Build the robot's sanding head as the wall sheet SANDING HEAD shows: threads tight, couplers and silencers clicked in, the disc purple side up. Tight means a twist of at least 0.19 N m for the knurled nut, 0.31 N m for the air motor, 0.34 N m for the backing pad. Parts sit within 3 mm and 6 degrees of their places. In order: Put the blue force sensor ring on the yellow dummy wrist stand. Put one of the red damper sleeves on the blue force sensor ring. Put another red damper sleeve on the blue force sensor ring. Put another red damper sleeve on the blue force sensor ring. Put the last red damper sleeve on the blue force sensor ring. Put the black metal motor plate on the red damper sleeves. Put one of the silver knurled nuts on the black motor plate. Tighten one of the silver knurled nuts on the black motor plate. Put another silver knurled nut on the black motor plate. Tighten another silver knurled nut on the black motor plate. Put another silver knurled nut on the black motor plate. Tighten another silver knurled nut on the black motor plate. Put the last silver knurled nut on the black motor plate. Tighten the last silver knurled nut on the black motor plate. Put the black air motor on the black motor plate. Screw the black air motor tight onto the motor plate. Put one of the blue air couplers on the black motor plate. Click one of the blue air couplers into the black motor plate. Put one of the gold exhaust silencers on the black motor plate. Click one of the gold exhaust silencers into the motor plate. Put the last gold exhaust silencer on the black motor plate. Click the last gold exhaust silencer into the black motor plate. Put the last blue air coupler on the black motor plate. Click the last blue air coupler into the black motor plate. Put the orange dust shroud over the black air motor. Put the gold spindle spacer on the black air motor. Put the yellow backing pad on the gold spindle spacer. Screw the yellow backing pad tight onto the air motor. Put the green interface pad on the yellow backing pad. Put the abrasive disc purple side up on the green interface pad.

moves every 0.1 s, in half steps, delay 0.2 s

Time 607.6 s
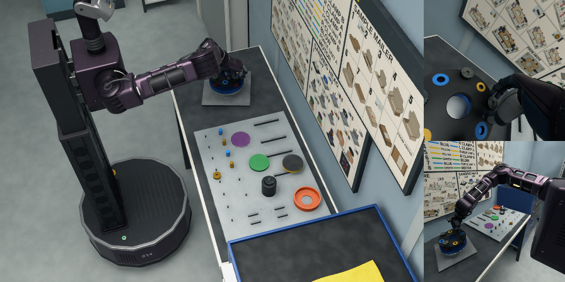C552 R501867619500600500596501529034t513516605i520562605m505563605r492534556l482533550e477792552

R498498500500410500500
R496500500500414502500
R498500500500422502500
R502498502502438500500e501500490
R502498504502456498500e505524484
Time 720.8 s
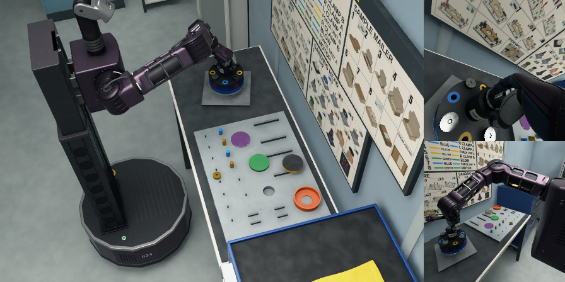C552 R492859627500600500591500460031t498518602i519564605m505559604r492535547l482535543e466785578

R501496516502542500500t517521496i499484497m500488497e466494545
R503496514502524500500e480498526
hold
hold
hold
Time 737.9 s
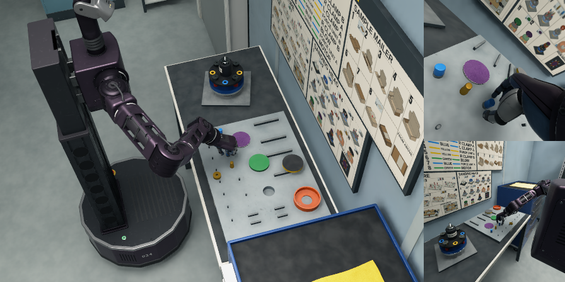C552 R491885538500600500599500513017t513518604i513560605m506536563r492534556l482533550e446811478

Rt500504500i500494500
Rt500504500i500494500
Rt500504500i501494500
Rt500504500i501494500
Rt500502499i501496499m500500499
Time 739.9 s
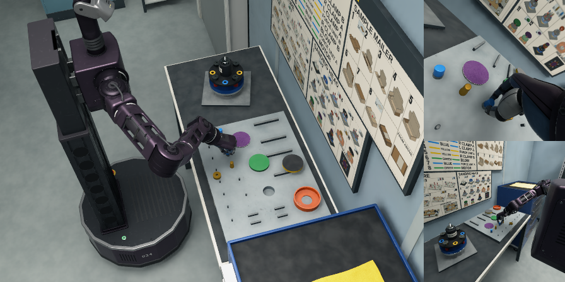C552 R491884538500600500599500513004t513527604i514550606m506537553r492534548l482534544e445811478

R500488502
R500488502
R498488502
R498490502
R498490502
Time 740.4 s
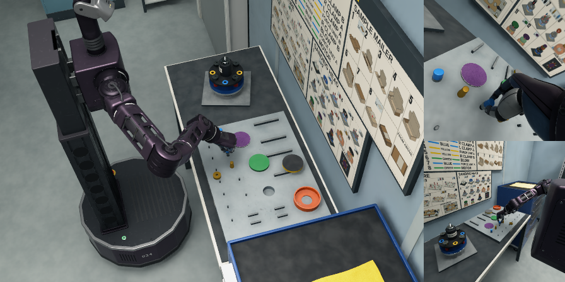C552 R491881538500600500599500513004t513527604i514550606m506537553r492534548l482534543e445810477

R500492502
R500494502
R500496500
hold
hold
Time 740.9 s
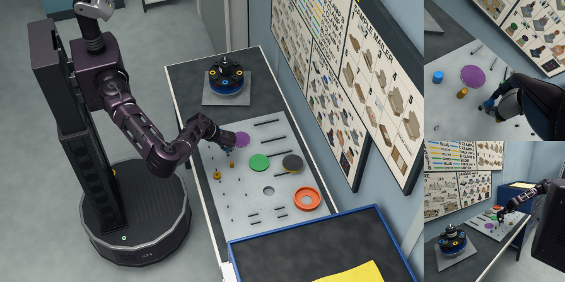C552 R491879538500600500599500513004t513527604i514550606m506537553r492534548l482534543e444809477

R500498502
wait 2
Rt502509498r500501499l500501499
R498496504
R498490506
R497478510
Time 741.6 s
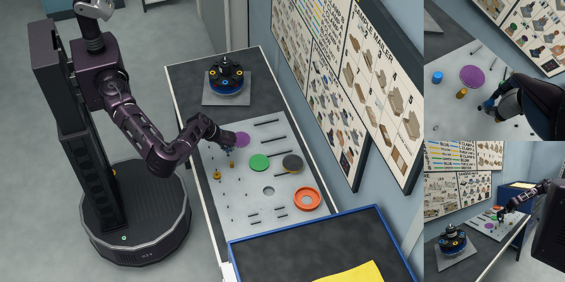C552 R491879539500600500599500513004t514527605i514549606m506537553r492535547l482535543e444809477

R499464516
R500454524
R499448532
R499454542500504500500
R498466552500506500500
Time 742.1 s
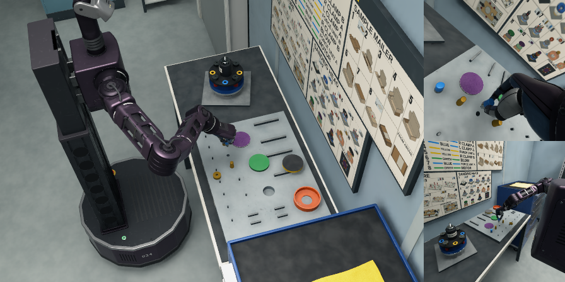C552 R491870543500600500599500513004t514527605i514549606m506537553r492535547l482535543e446807478

R497476562500508500500
R496482568500510500500
R496484570500510500500
R496484570500510500500
R496484570502508500500e555432585
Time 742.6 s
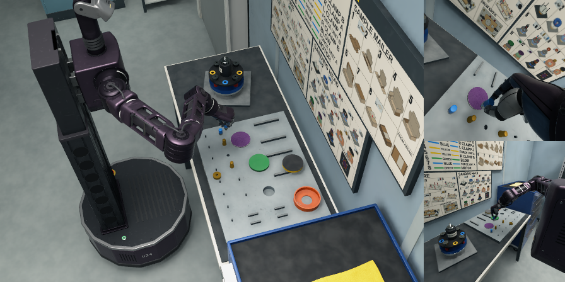C552 R491864556500600500600500507004t514527605i514549606m506537553r492535547l482535543e456805487

R496484568502508498500e551414592
R499482564500510498500e538424593
R496484568500510500500e532442595
R496486568500510500500e524444596
R496484570500510498500e514444597
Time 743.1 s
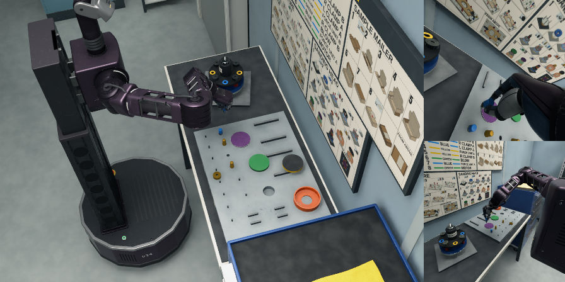C552 R490860575501600502600500498004t514527605i514549606m506537553r492535547l482535543e471789513

R496486570500508498500e506446597
R498488570500506500500e498450596
R498490570e495460588
R500496568e491470586
R500498568e489480579
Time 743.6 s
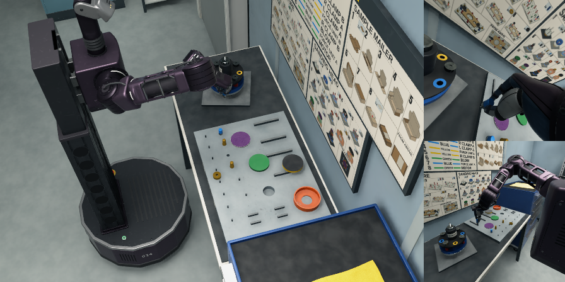C552 R490857593501600502600499491004t514527605i514549606m506537553r492535547l482535543e473777538

R500502568e492496570
R499506564
R499510556
R500512546
R501512538
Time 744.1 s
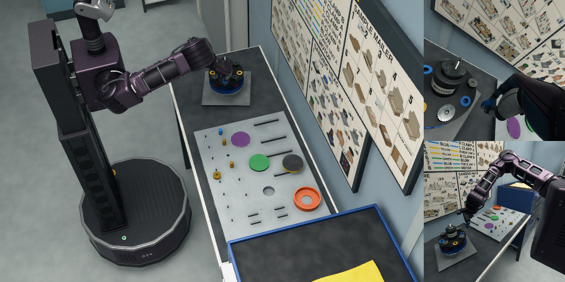C552 R491858609501600501600499491004t514527605i514549606m506537553r492535547l482535543e471776555

R500512526
R499508518
R497504510
R498500504
hold
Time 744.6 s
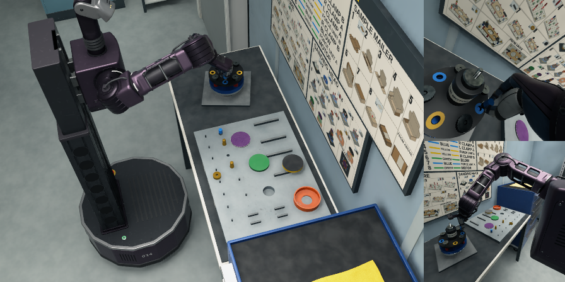C552 R491861615501600501600499492004t514527605i514549606m506537553r492535547l482535543e471779560

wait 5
R498500500
R496502500
R496504498
R496504498
R498504500
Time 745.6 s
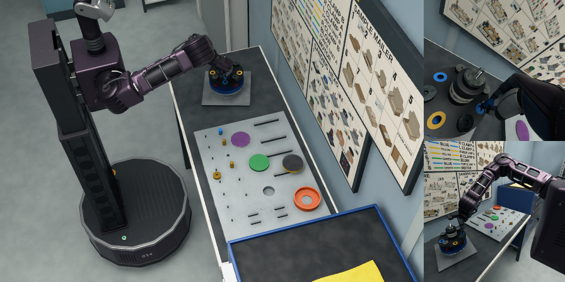C552 R491861615501600502600499492004t514527605i514549606m506537553r492535547l482535543e472780560

R498504502
hold
R498502502
hold
hold
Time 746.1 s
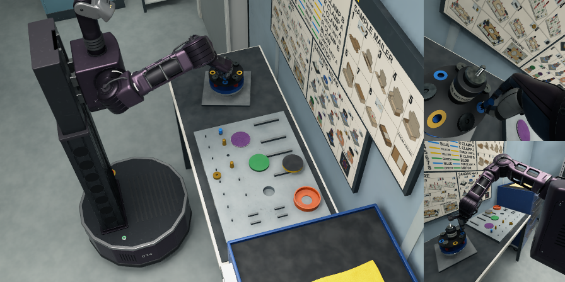C552 R491862615501600502600499492004t514527605i514549606m506537553r492535547l482535543e472780561

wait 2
R498500500
R496502500t500509497r499501500
hold
R498504502
R498504502
R498504500
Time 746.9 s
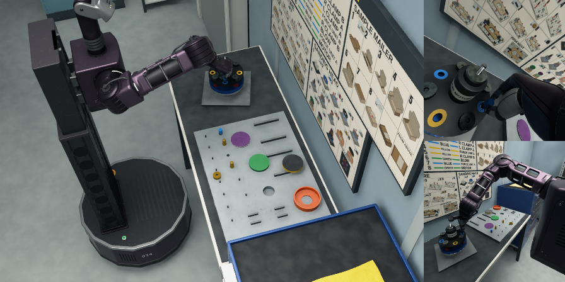C552 R491863615501600502600499492004t514527604i514549606m506537553r491536547l482535543e472781561

R498502500
hold
R498500502t500505499i500494498l500500501
Rt500503499i500496499m500500501r500499502l500500502
Rm500500502
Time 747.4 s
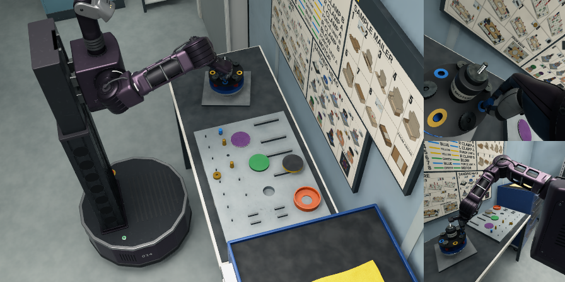C552 R491864615501600502600499492002t514528604i514548605m506537553r491536547l482535543e472781561

Rt500504499m500500503r501499502l500499502
Rr501500502
hold
R498500500
hold
R498502500
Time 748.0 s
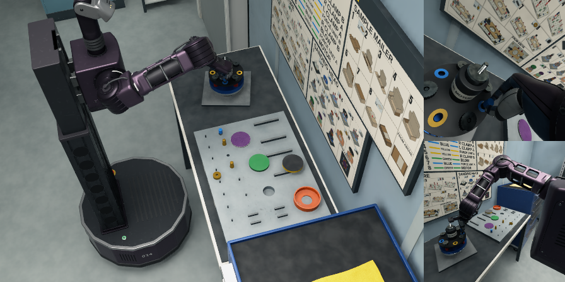C552 R491864615501600502600499492002t513528604i513548606m506537556r492535550l482534545e472781561

R498504500
R498504500
R498504502
R498504502
hold
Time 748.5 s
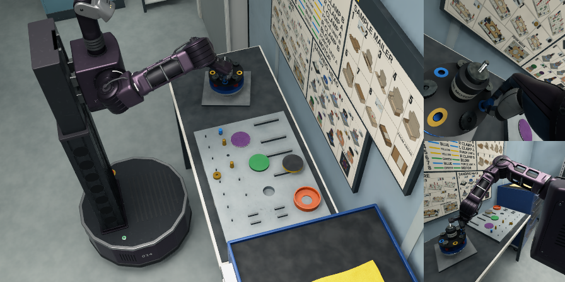C552 R491865615501600502600499492002t513528604i513548606m506537556r492535550l482534545e472782561

R498502500
hold
hold
hold
R498502502t501506499i501494498
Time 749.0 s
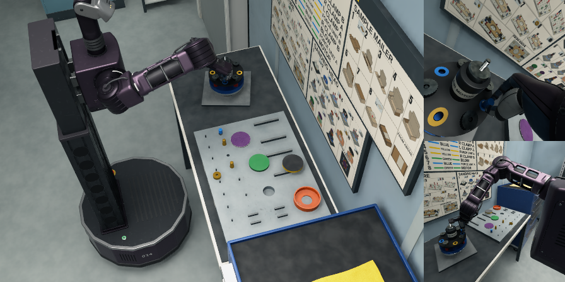C552 R491865615501600502600499492002t513528604i513548606m506537556r492535550l482534545e472782561

R498502504t501507498i501493497r500500499
Rt501508498i502492497m500500499l500501499
Rt501509497i502490496m500500498r499500498
Rt501511497i502488496l500501498
Rt501512496i502487495m500500498r500501498
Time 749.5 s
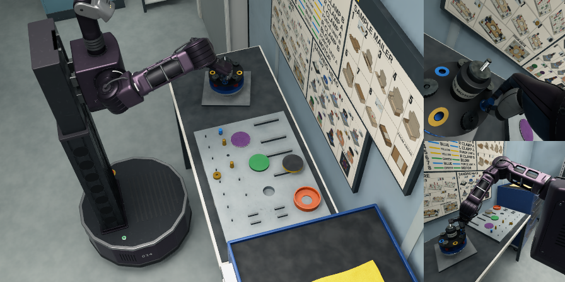C552 R491866615501600502600499492001t513529604i514548605m506537555r491535549l482535544e472783561

Rt501514495i502485494
Rt502515494i503484493
Rt502515495
hold
R498502506t503514495i498483492m500500499
hold
R495502508500500500500t504513495i499485493
